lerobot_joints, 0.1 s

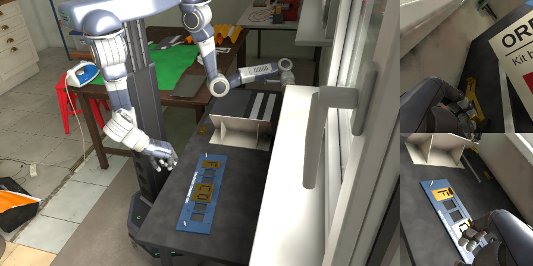R joints 21 -5 15 118 42 -111 -79, 306 -236 851, 0 1 -100, 50 87 0, 20, tips 15 29 124, 23 64 126, 6 65 125, -10 40 66, -21 39 59. L joints 21 19 31 77 45 -94 -92, 468 344 804, 26 -17 -95, -68 66 -30, 0, tips 15 -40 125, 24 -55 125, 6 -54 126, -10 -40 62, -21 -39 57. Torso joints 599. Base. Camera 1010 -740 1579, -58 57 -57, 73 67 -7
{"right_j1.pos": 20.6, "right_j2.pos": -4.6, "right_j3.pos": 14.9, "right_j4.pos": 117.6, "right_j5.pos": 41.6, "right_j6.pos": -111.4, "right_j7.pos": -78.9, "right_grip.pos": 21, "right_thumb_x.pos": 15.2, "right_thumb_y.pos": 29.2, "right_thumb_z.pos": 124.1, "right_index_x.pos": 23.2, "right_index_y.pos": 64.5, "right_index_z.pos": 125.6, "right_middle_x.pos": 6.3, "right_middle_y.pos": 64.5, "right_middle_z.pos": 125.1, "right_ring_x.pos": -10.3, "right_ring_y.pos": 40.3, "right_ring_z.pos": 65.6, "right_little_x.pos": -21.3, "right_little_y.pos": 38.7, "right_little_z.pos": 59.3, "left_j1.pos": 20.8, "left_j2.pos": 19.3, "left_j3.pos": 31.2, "left_j4.pos": 76.8, "left_j5.pos": 45.1, "left_j6.pos": -93.5, "left_j7.pos": -92.5, "left_grip.pos": 0, "left_thumb_x.pos": 14.9, "left_thumb_y.pos": -40.3, "left_thumb_z.pos": 124.6, "left_index_x.pos": 23.7, "left_index_y.pos": -55.2, "left_index_z.pos": 125.4, "left_middle_x.pos": 5.8, "left_middle_y.pos": -54.0, "left_middle_z.pos": 125.9, "left_ring_x.pos": -9.8, "left_ring_y.pos": -40.2, "left_ring_z.pos": 62.4, "left_little_x.pos": -20.7, "left_little_y.pos": -39.4, "left_little_z.pos": 56.5, "t1.pos": 599.1, "forward.pos": 0.0, "left.pos": 0.0, "turn_left.pos": 0.0}

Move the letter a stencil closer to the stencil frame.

{"right_j1.pos": 20.6, "right_j2.pos": -4.5, "right_j3.pos": 14.9, "right_j4.pos": 117.5, "right_j5.pos": 41.5, "right_j6.pos": -111.3, "right_j7.pos": -78.9, "right_grip.pos": 21, "right_thumb_x.pos": 15.2, "right_thumb_y.pos": 29.3, "right_thumb_z.pos": 124.1, "right_index_x.pos": 23.2, "right_index_y.pos": 64.2, "right_index_z.pos": 125.6, "right_middle_x.pos": 6.3, "right_middle_y.pos": 64.2, "right_middle_z.pos": 125.1, "right_ring_x.pos": -10.3, "right_ring_y.pos": 41.1, "right_ring_z.pos": 65.4, "right_little_x.pos": -21.0, "right_little_y.pos": 38.9, "right_little_z.pos": 58.5, "left_j1.pos": 23.1, "left_j2.pos": 12.7, "left_j3.pos": 33.1, "left_j4.pos": 88.1, "left_j5.pos": 50.9, "left_j6.pos": -103.1, "left_j7.pos": -93.7, "left_grip.pos": 0, "left_thumb_x.pos": 16.6, "left_thumb_y.pos": -56.0, "left_thumb_z.pos": 118.6, "left_index_x.pos": 22.2, "left_index_y.pos": -48.6, "left_index_z.pos": 122.9, "left_middle_x.pos": 5.5, "left_middle_y.pos": -45.5, "left_middle_z.pos": 121.5, "left_ring_x.pos": -9.8, "left_ring_y.pos": -40.1, "left_ring_z.pos": 59.8, "left_little_x.pos": -20.3, "left_little_y.pos": -40.4, "left_little_z.pos": 54.6, "t1.pos": 599.2, "forward.pos": -0.1, "left.pos": -0.1, "turn_left.pos": 0.0}
